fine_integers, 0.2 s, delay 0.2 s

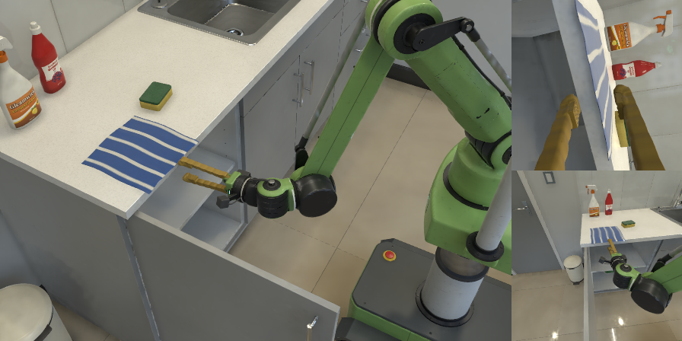R 723 418 917, 99 0 -11, 11 0 99, 40. Camera 66 1172 1925, 36 -60 -72, -87 -50 -1
72317,41767,91734,12913,12937,11578,4011

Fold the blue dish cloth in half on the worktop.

75195,41758,91111,12631,12547,11777,4011
